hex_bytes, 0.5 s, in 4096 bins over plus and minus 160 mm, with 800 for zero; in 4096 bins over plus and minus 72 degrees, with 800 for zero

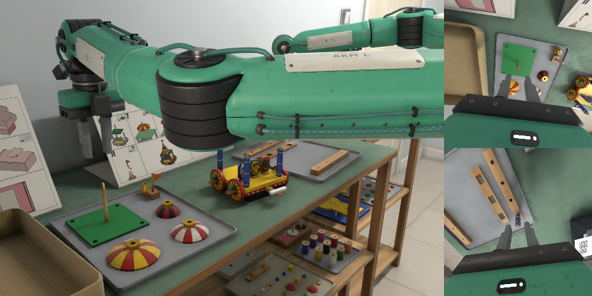R 187 328 1274, -1 100 0, -59 0 81, 29. L -245 266 747, 0 100 -1, 74 0 68, 30. Base. Camera 436, 0 33 94, 100 0 0

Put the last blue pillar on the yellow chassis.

7FE7FB98A800800800BD9800800800800800800BA2800800800
